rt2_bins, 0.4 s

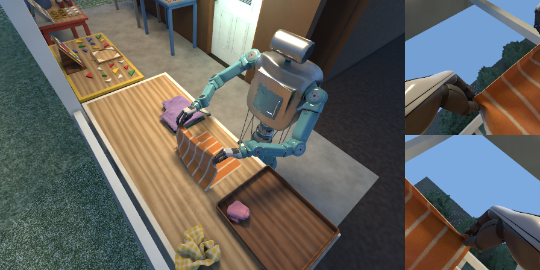R 701 -178 1028, 76 12 -64, 63 9 77, 0, tips 15 37 125, 22 52 126, 3 51 125. L 693 150 1026, 74 -23 -63, -61 18 -77, 0, tips 12 -39 125, 21 -48 125, 9 -50 127. Base. Camera 1136 568 1970, -41 -49 -77, -80 60 4

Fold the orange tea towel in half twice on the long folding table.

0 86 127 105 126 139 128 255 128 128 128 128 128 128 128 128 128 85 126 104 131 140 129 254 128 128 128 128 128 128 128 128 128 128 128 128
